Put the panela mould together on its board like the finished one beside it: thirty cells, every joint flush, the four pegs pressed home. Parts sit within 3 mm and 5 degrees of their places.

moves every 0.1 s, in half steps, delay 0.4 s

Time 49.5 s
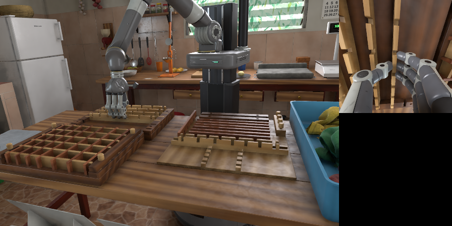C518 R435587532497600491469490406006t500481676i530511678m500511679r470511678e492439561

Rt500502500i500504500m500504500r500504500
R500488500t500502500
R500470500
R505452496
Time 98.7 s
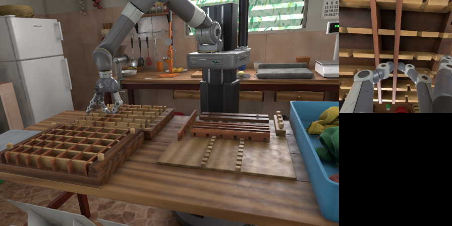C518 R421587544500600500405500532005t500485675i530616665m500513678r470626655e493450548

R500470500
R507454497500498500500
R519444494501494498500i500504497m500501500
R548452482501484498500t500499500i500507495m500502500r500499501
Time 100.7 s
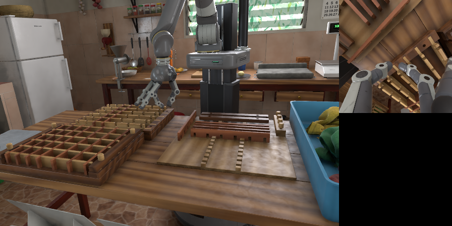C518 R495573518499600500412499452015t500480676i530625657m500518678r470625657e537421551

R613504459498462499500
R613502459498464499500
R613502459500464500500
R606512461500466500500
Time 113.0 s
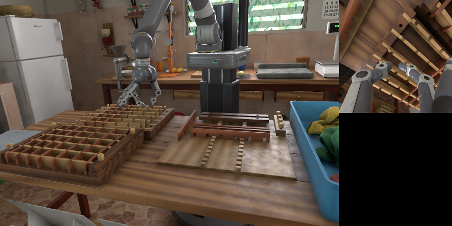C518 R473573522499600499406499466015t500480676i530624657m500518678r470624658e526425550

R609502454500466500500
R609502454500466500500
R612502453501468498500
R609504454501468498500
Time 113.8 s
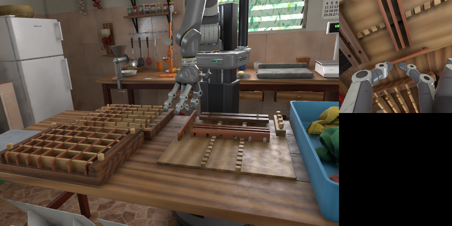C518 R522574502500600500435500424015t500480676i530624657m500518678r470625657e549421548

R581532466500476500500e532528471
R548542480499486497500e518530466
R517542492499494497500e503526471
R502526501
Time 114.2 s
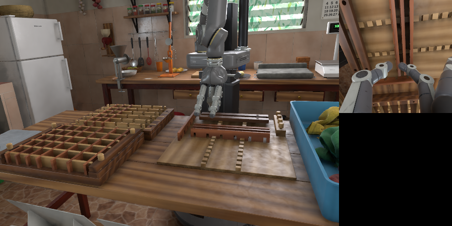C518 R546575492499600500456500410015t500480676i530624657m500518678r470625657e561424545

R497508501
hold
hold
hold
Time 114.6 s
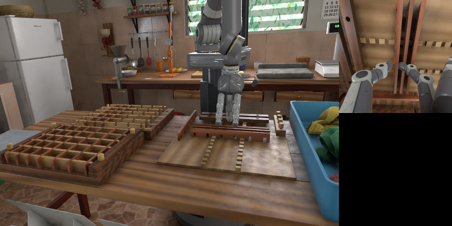C518 R558583487500600501468501405015t500480676i530624657m500518678r470625657e566430539

R499520502
R499536502
R499534502
R501520506
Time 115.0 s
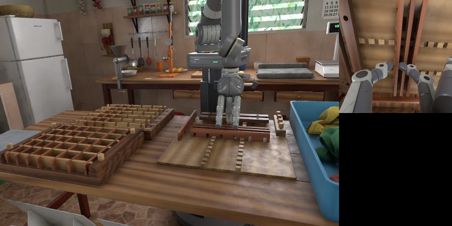C518 R558584487500600500468500405015t500480676i530624657m500518678r470625657e565430538

Rm500502501
hold
Rm500503501
hold
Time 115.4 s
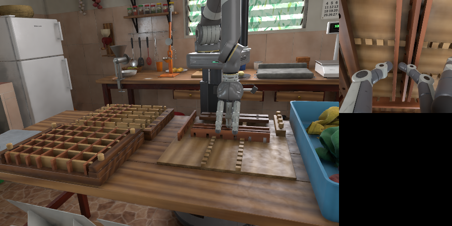C518 R558590487500600501468501405013t500480676i530624657m500516677r470625657e565434535

Rt500504500m500499501
R498504499m500497501
Rt500505500
R500502500t500501500m500501500
R500502500t500508497i500498501m500489495r500497503
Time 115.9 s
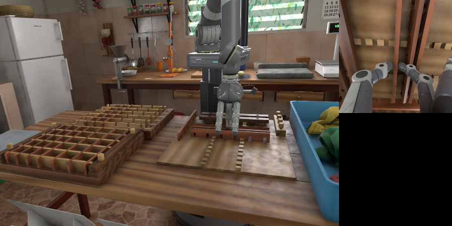C518 R558591488500600500468500405013t500480676i530624657m500516677r470625657e565434534

Rt500516492i500495504m500476488r500493506
Rt500522489i500492507m500467482r500493506
Ri500493506r500492506
R500496500t500521490i500494504r500492506
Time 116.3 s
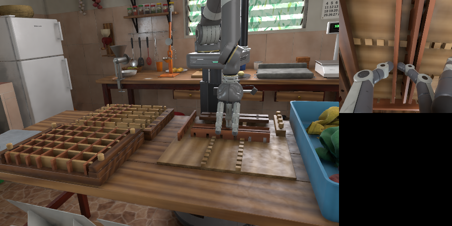C518 R558591488500600500468500405008t500483676i530624657m500514678r470625657e565434534

R499480502i500495504r500492506
R501462503i500497502r500492505
R502446501r500492505
R496438502r500493504
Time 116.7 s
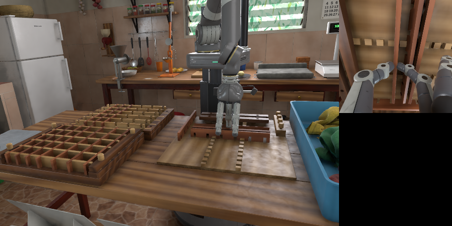C518 R558591488500600500468500405004t500485675i530615665m500512677r470617663e565434534

R477432509500506500500i500498501r500493504
R450432519499514502500
R421456533499524502500i500497502r500495503
R397484544499530502500i500497502r500496502
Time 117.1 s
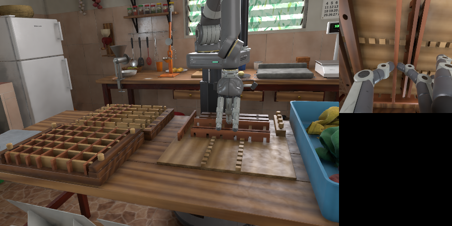C518 R558583488500600500468500405004t500485675i530608670m500512677r470607670e565430539

R386498546499532502500
R386496546497532501500i500499500m500468482
R387496548498532503500
R387496548498532503500i500499500r500499500
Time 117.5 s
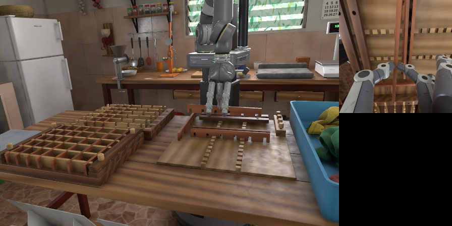C518 R548570492499600498458498409004t500485675i530606671m500512677r470600674e561421549

R388496547498532503500i500496502
R386496546498532503500i500495502r500498500
R388498547498532503500
R388498547499532504500i500496502e460508499
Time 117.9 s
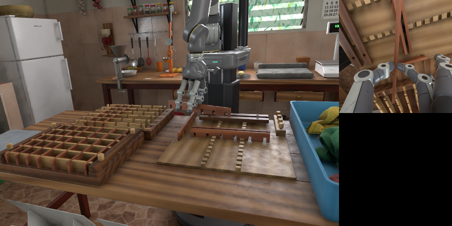C518 R522570502498600497437496422004t500485675i530603673m500512677r470597676e550418552

R388498547499530504500i500496502e462512496
R388500547498532503500
R387500548499532504500
R388500547499532504500
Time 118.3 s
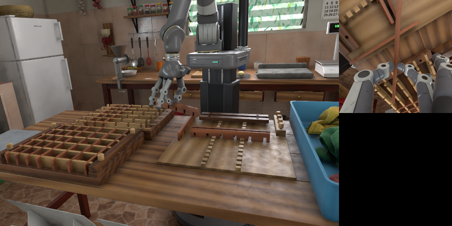C518 R497569513495600496420494440004t500485675i530599675m500512677r470595676e540418555

R388502547499532504500
R388502547499532504500
R388500547499532504500
R389502545499532504500
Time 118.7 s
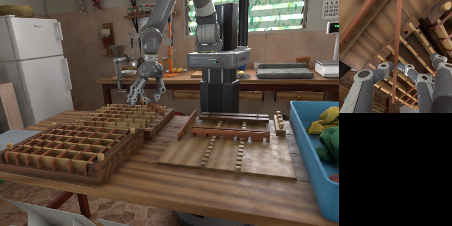C518 R472569523492600496408491462004t500485675i530595676m500512677r470595676e530421554

R388502547499532504500
R386502546499532504500
R388502547501532506500
R388504547501532506500
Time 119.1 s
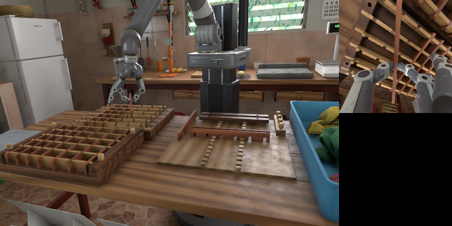C518 R447569533489599498402489485004t500485675i530595676m500512677r470595676e518427552

R392504545498530506500
R398506542499528504500
R429518529499520504500
R464530514499510504500
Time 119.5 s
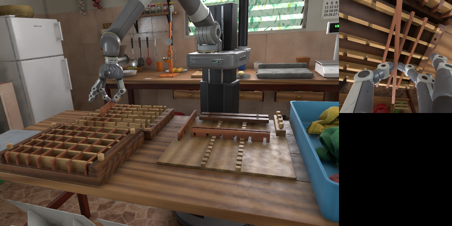C518 R422570543487599502401487510004t500486675i530595676m500512677r470595676e505436551

R488520504
R497506501501500503500
R500498500
hold
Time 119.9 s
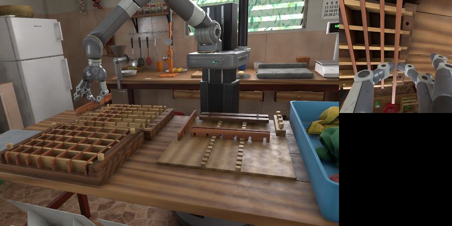C518 R401573552486599505406485530004t500486675i530595676m500512677r470595676e492448551

hold
hold
Ri500514492r500512494
Rr500514493
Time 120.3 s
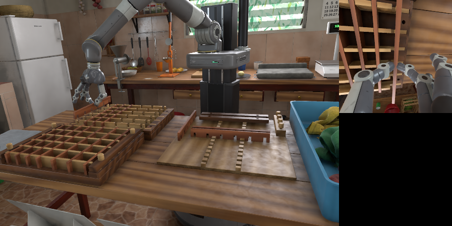C518 R399575553484599505406484531004t500486675i530595676m500512677r470595676e491450551

Ri500514492r500514492
Ri500513491r500513491
Ri500513491r500513491
Ri500512490r500511492
Ri500509493r500508494
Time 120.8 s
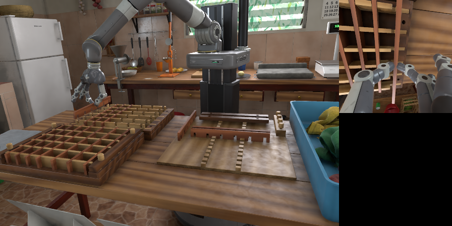C518 R399575552484599505406483531004t500486675i530605671m500512677r470604671e491450551

Ri500506495r500507494
hold
hold
R500510500499500497500e496514492
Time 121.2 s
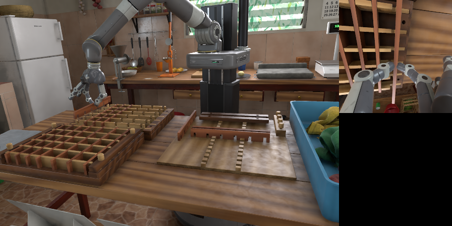C518 R399575552484599505406483531004t500486675i530620661m500512677r470619661e491450551

R501520498499500494500e492518494
R501516496
R499506494
R499502494
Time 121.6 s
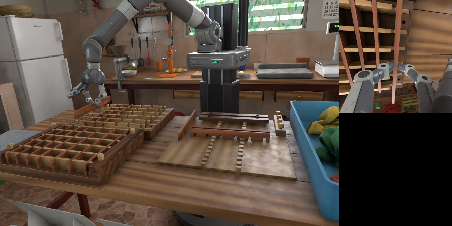C518 R399575552484599505406483531004t500486675i530626656m500512677r470626656e491450551

R498502492
R499506497
R502510501
R501518503
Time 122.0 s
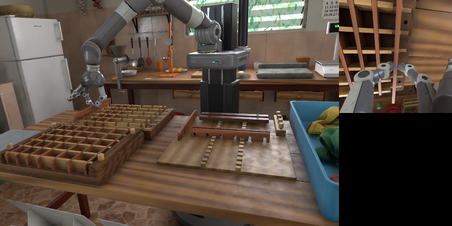C518 R399578552487599505406486531004t500486675i530626656m500512677r470626655e489453550

R499520502
R503514499
R507504497
R509504497
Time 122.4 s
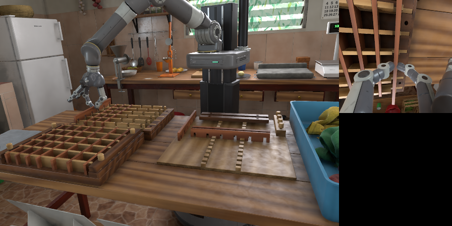C518 R399580551487599505406486531004t500486675i530626656m500512677r470626655e489454549

R507504497
R503506499497500491500
R496512502494500481500
R493520503494500481500
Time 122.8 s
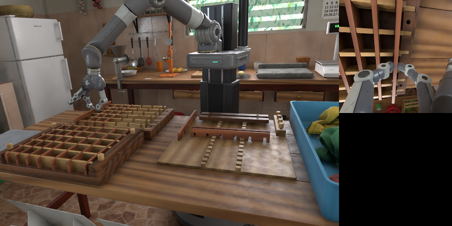C518 R400582551487599505406486531004t500486675i530626656m500512677r470626655e488455549

R496520502495500487500
R497510501496500492500
hold
hold
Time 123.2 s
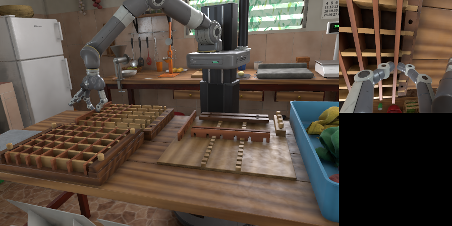C518 R400584551493600503405492532004t500486675i530626656m500513677r470626655e485457551

R500500500
Rt500515493m500475487
Rt500505498m500491497
Rt500499500m500501500
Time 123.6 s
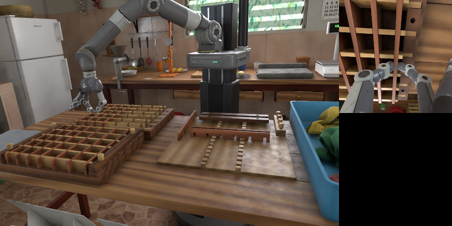C518 R399587551500600500405500531004t500486675i530626656m500513677r470626655e481461554

Rt500498500m500502500
Rt500498500
hold
R500498500
R500480500
R503458499
R518446491500496500500
R540446481500488500500t500498500m500502500r500499501
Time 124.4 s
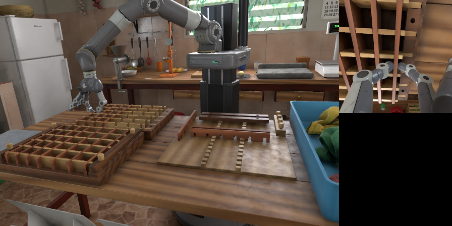C518 R399587551500600500405500532009t500483675i530626656m500515677r470626655e481461554

R574464466503478499500t500498501i500499501
R603486452503470499500t500498501m500502501
R616496444501468498500t500498501r500499501
R617496447501468498500
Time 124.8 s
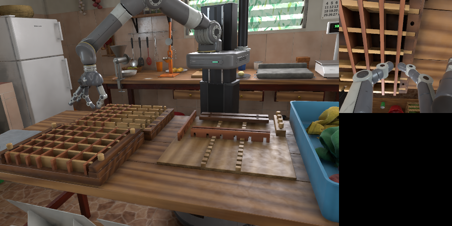C518 R402578550499600499404500529010t500483675i530626656m500515677r470626655e484455554

R614496447501466498500
R615498446501466498500
R618498445501468498500
R617498447501468498500
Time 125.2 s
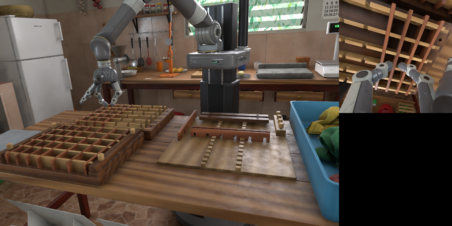C518 R424574540499600500400499508014t500481676i530625657m500518678r470625656e497442551

R615498446499466497500
R614498447499466497500e561476493
R614498447501468498500
R615500446501468498500
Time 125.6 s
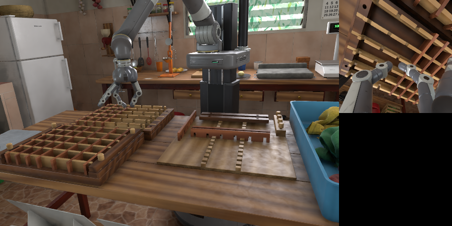C518 R450573528499600500402499482014t500480676i530625657m500518678r470625657e512432550

R615500446501468498500
R614500447500466500500
R617502447498466499500
R615502446501468498500
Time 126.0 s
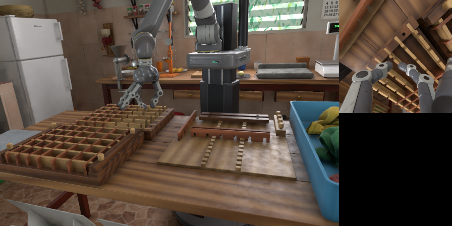C518 R476573516499600500409499457014t500480676i530625657m500518678r470625657e526426548

R615502446501468498500
R615502446500468500500
R616502448498468499500
R616504448499466497500
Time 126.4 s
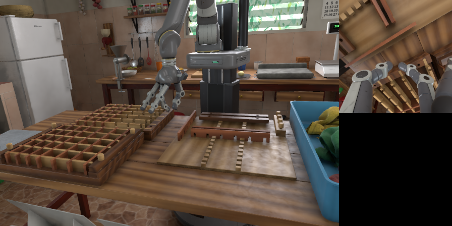C518 R501573505499600500423499436014t500480676i530625657m500518678r470625657e538423547

R614504447501466498500
R612506446500468500500
R604516450498470499500
R590530460498474499500
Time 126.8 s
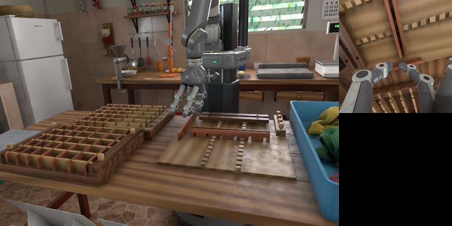C518 R527574493500600500442500419014t500480676i530625657m500518678r470625657e550424545

R553542476500484500500
R521546490
R501530498
R497508501
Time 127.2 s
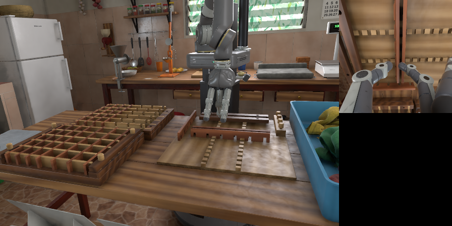C518 R551577482500600500463500407014t500480676i530625657m500518678r470625657e561427541

R500498500498500499500
hold
R499504502
R499518502e504512491
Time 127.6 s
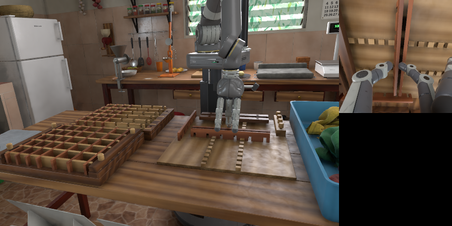C518 R556584480499600501468500405014t500480676i530625657m500518678r470625657e564433535

R499534502e504522481
R499532502e500518483
R499522504m500502501e498512489
R499512504e499506494
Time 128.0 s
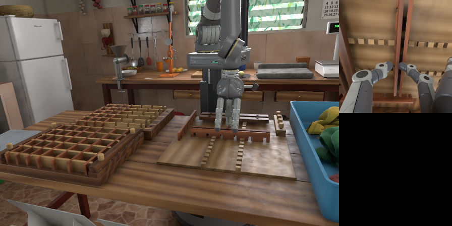C518 R556585480500600500468500405014t500480676i530625657m500518678r470625657e564433535

Rm500506502e499504497
hold
Rm500507502
Rt500504500m500501502
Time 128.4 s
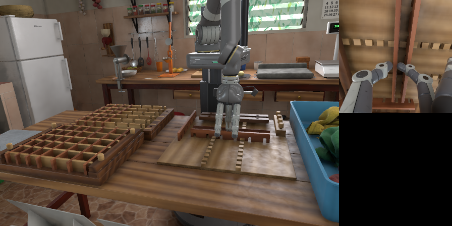C518 R556590481500600500468500405010t500480676i530625657m500514677r470625657e564437532

Rt500505500m500499502
Rt500505500m500498502
Rt500504498i500499501m500496498r500499501
Rt500513494i500496504m500483491r500494505
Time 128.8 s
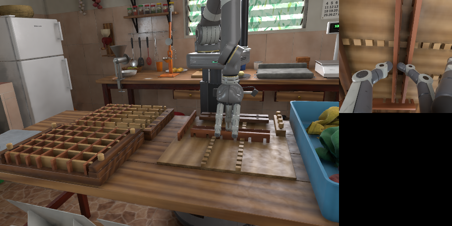C518 R556590481500600499468499405011t500480676i530625657m500514677r470625657e564437532

Rt500521490i500492506m500471484r500493506
R500504500t500522489i500492507m500469483r500492506
Rt500523489i500492506m500469482r500492506
R500498500i500492506r500492506
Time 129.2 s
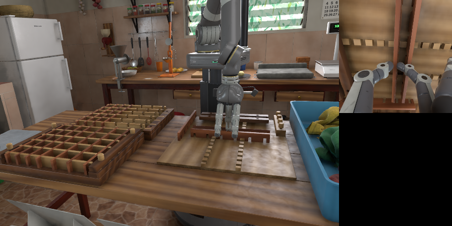C518 R556590481500600499468499405007t500483676i530625657m500512677r470624657e564437532

R500482500i500492506m500469483r500492505
R499462502i500497502m500468482r500492505
R499442502t500521490r500492505
R495434504500502500500r500492505
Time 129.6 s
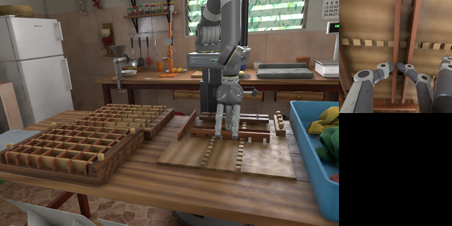C518 R556591481500600499468499405004t500484675i530614666m500511676r470614665e564437532

R474432514500510500500i500499501r500492505
R446436529500522500500
R416458544497534501500
R395482554496542502500i500500499r500499500
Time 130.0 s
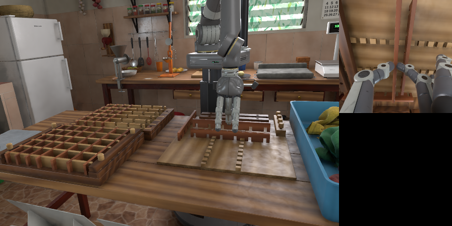C518 R556581481500600499467499405004t500485675i530608670m500512677r470605671e564432536

R387494558498546503500
R387496558498548503500i500499500
R389496560498546503500i500494503r500498501
R389498560498546503500i500492504r500497501
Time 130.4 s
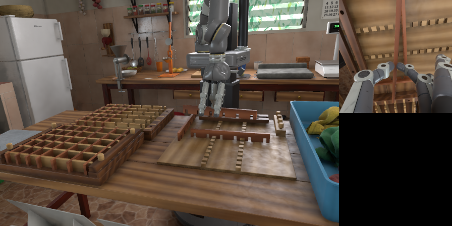C518 R542570488499600497449497414004t500485675i530607671m500512677r470598675e560423546

R387498558498546506500
R388498557498546506500i500494503
R390500558498546506500e472506495
R389502560498546506500
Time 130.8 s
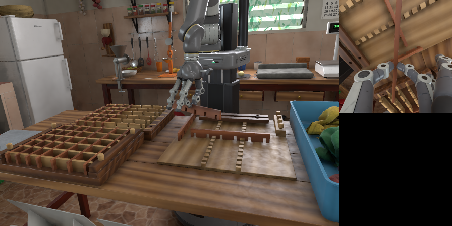C518 R517569501496600496422494437004t500485675i530603672m500512677r470597675e551419551

R390502558498546506500
R388504557501546506500
R388504557501546506500
R388504557500546507500
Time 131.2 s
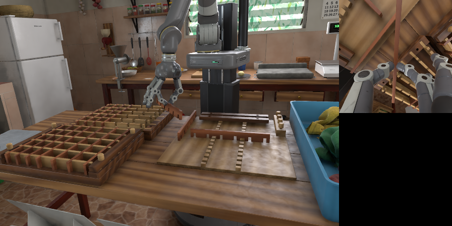C518 R492569514491600497405491469004t500485675i530596676m500512677r470595676e544419552

R391504556501544506500
R399508552501540506500
R429520536501530506500
R461528522501516503500
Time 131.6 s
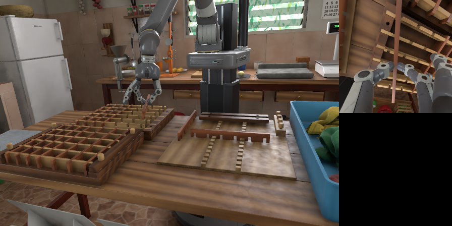C518 R467570526487599500401487504004t500485675i530596676m500512677r470595676e534423549

R485520507501506503500
R496506502
hold
hold
